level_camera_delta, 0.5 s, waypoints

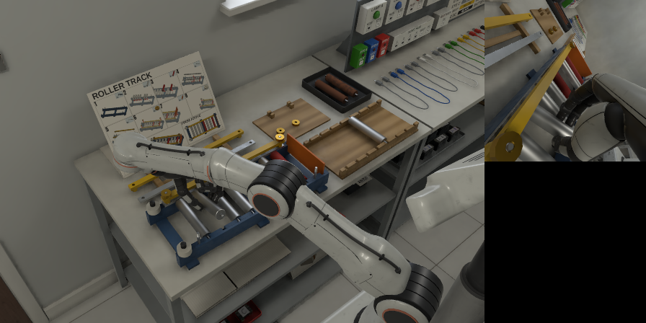R -108 1011 873, 31 92 -23, 79 -11 61, 25, tips 22 43 176, 33 90 178, 9 90 178, -15 61 79, -31 60 72. Base. Camera 1106, 0 70 72, 100 0 0

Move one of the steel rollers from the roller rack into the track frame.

R500515500517501512485t504527491i498485495m499487495r500500500l501500500 B500500500
